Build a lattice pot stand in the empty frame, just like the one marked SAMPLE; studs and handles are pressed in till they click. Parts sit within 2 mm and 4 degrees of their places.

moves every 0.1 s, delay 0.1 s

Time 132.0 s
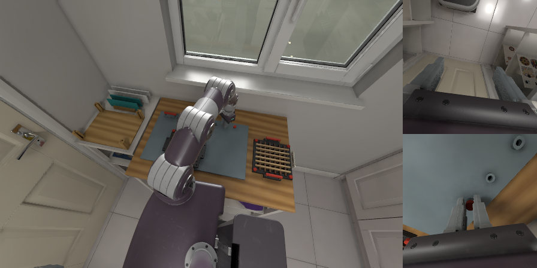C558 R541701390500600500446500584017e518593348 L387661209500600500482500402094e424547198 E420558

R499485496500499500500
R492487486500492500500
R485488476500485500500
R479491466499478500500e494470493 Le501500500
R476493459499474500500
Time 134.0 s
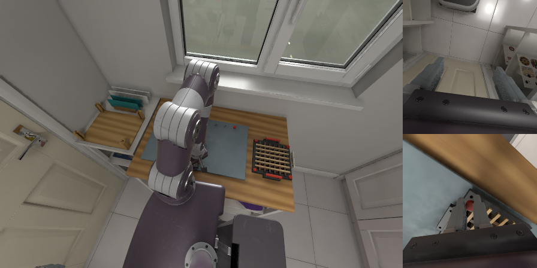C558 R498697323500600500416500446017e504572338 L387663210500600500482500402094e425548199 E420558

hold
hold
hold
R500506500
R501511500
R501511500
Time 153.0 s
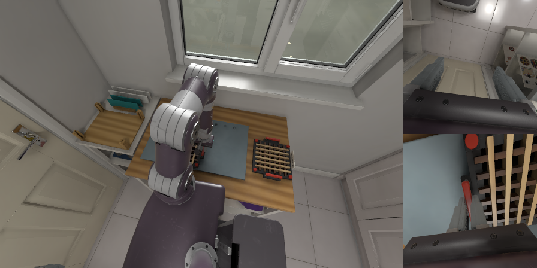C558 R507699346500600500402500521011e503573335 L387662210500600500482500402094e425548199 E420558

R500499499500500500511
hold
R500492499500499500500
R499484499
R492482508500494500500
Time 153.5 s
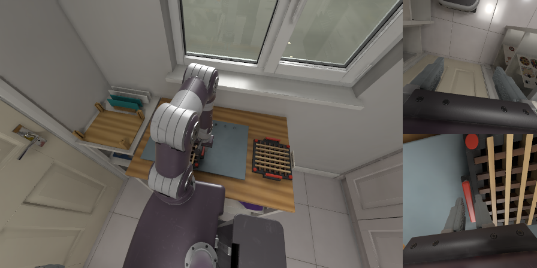C558 R507697345500600500402500521022e503570334 L387662210500600500482500402094e425548198 E420558

R484486519500486500500
R475491530500479500500
R469494537500475500500
R466495539500472500500
R467495540500471501500
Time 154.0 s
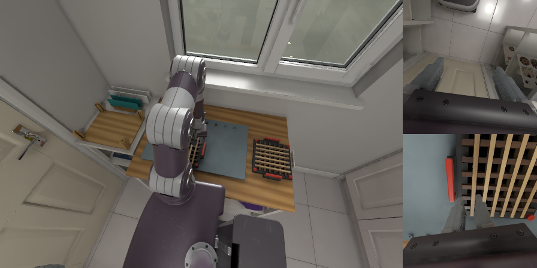C558 R496692359501600500401501488022e490568339 L387662210500600500482500402094e425548199 E420558

R466496541500471501500
R465498541500472501500
R464499541501472501500
R464499540501471501500
R465499539501471501500
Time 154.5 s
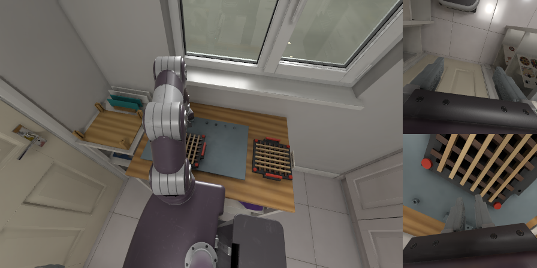C558 R477690381500600499420500440022e478574346 L387662209500600500482500402094e425548198 E420558

R466500540501471501500
R467502541500472501500
R468504541500472501500
R471505536501475501500
R475505529502479501500
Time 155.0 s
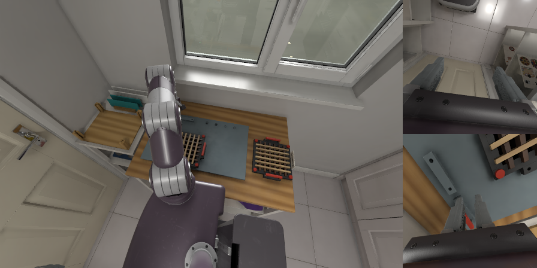C558 R460692403500600498461499408022e468589353 L387662209500600500482500402094e426548198 E420558

R483504519501485501500
R491504511501492501500
R496503504501497501500
hold
hold
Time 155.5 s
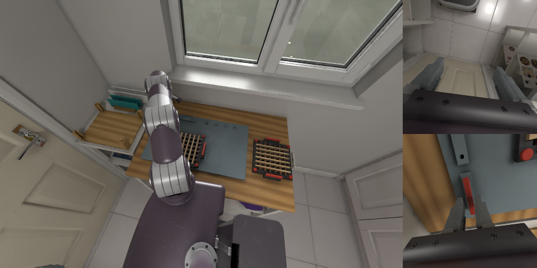C558 R453694410500600499479499402022e466597355 L387662209500600500482500402094e426548198 E420558

R501499499
hold
R501501499
R501503499
R502507499501499500500
R502511499
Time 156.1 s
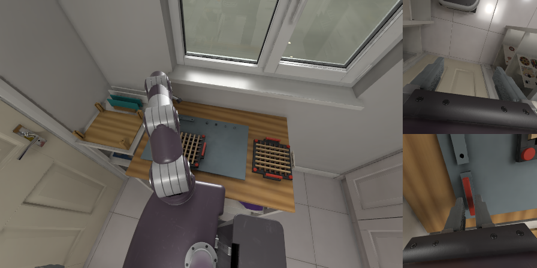C558 R453695410500600499479499402022e466598355 L387662209500600500482500402094e426548198 E420558

R502510499500500500500
R501505500500500500478
hold
hold
hold
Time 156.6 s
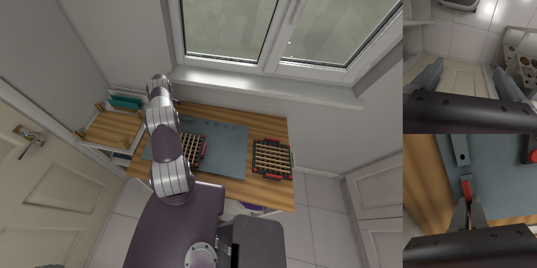C558 R454699411500600500479500402011e466601356 L387662209500600500482500402094e425548198 E420558

hold
R501494499
R501488499
R501482499
R501481498500501500500
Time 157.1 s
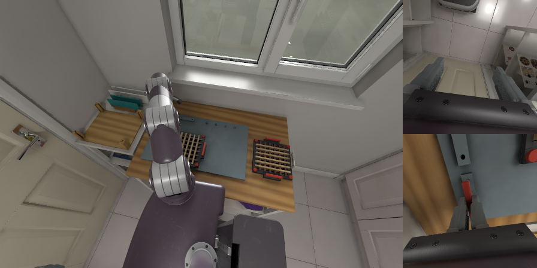C558 R454695410500600500479500402011e466597355 L387662209500600500482500402094e426548198 E420558

R500483489500509500500
R500487477500519500500
R500489465500528500500
R500491457499535500500
R500494453499538500500
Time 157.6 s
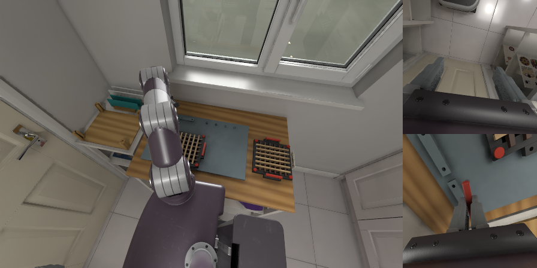C558 R453689398500600501444501417011e465582349 L387662209500600500482500402094e425548198 E420558

R499497452499539500500
R498498452499539500500
R498498452499539500500
R499501452499539501500
R500504453499538501500
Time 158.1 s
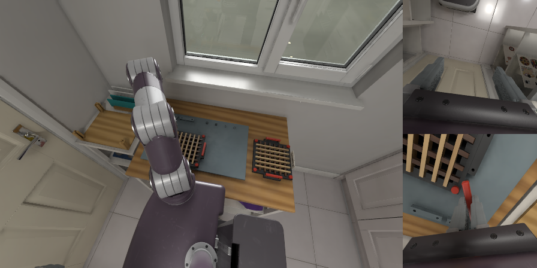C558 R452689373500600501403500475011e463571340 L387662210500600500482500402094e426548198 E420558

R500505458499534500500
R500505465499529500500
R500506477500520500500
R500505487500511500500
R501503494
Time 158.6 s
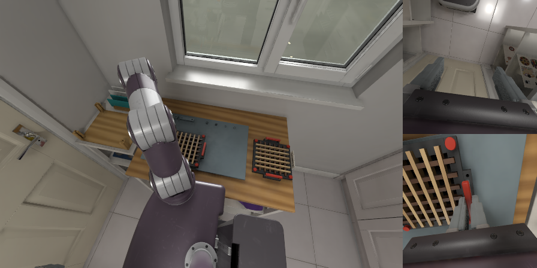C558 R452692358500600500402500520011e460569336 L387662210500600500482500402094e426548199 E420558

hold
hold
hold
R499504499
R499509499
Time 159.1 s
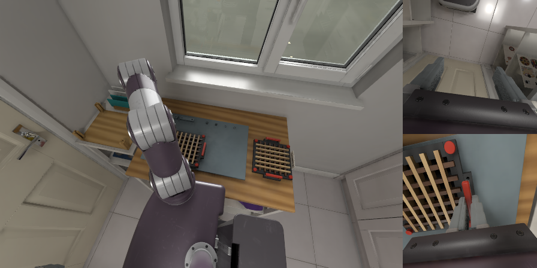C558 R452693358500600500402500520011e460570336 L387662210500600500482500402094e425548199 E420558

R499509500500501501500
R500506500
R500505499
R500506499
R500505499
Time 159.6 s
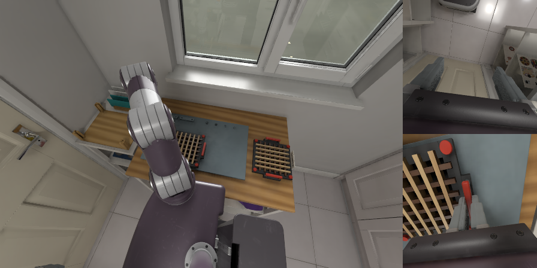C558 R451698358500600500402500521011e459574338 L387662210500600500482500402094e425548199 E420558

R500505499
R500504499
R499504500
R499504500500500500500
hold
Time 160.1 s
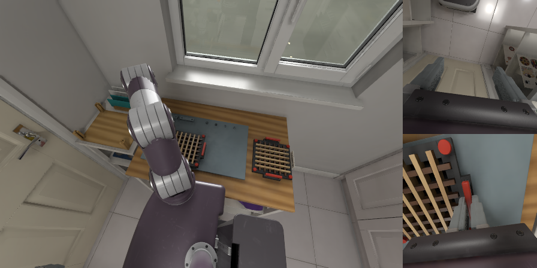C557 R451699358500600500402500521011e459575339 L387662210500600500482500402094e425548199 E420558

R500502499
R500501499
R500500499
hold
hold
R500500499500500500514
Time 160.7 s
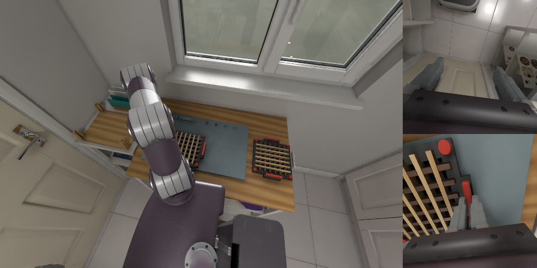C558 R451699358500600500402500521011e459575339 L387662210500600500482500402094e425548199 E420558

R500500500500500500511
hold
R500498499
R500494498
R500486498
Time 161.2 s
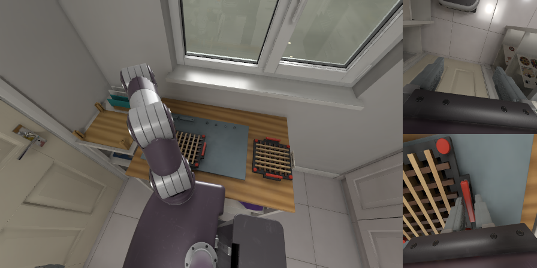C558 R451699358500600500402500521022e459574338 L387662210500600500482500402094e426548198 E420558

R505478495500500500538
R514472490
R523469485
R530469479
R534470476500500500500
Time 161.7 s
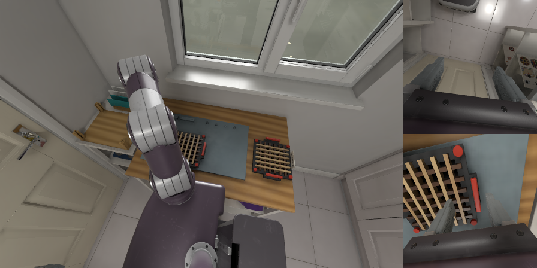C558 R458686353500600500402500521060e466561331 L388662210500600500482500402094e426548198 E420558

R536473475
R534478477
R529483480
R522489486
R514496491
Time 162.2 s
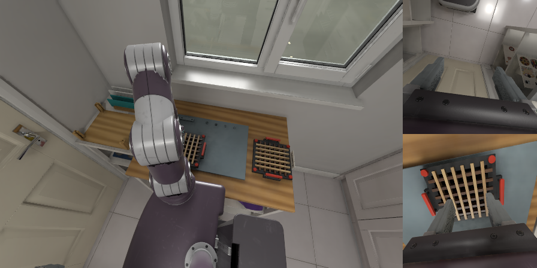C558 R474674342499600501402499521060e477550321 L387662210500600500482500402094e425548199 E420558

R507499495
R503500498
hold
hold
hold
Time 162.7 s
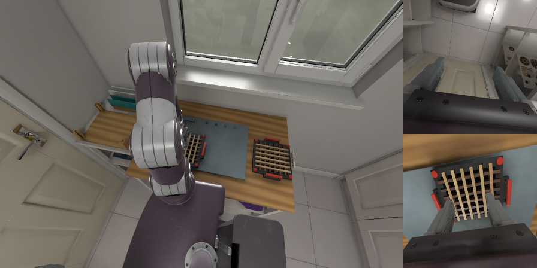C558 R476674341500600500402500521060e479550320 L387662210500600500482500402094e425548199 E420558

hold
hold
hold
hold
hold
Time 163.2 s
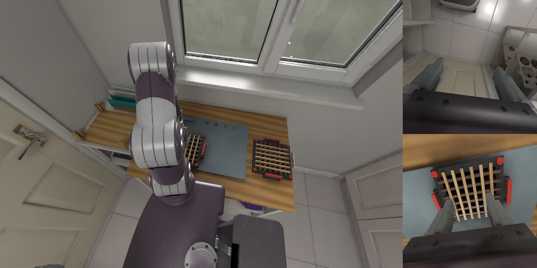C558 R476674341500600500402500521060e478550320 L387662210500600500482500402094e425548199 E420558

hold
hold
hold
hold
hold
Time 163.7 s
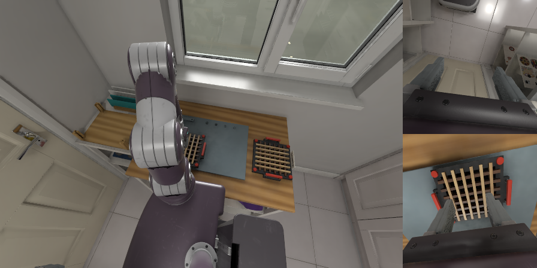C558 R476674341500600500402500521060e478550320 L387662210500600500482500402094e425548199 E420558

done
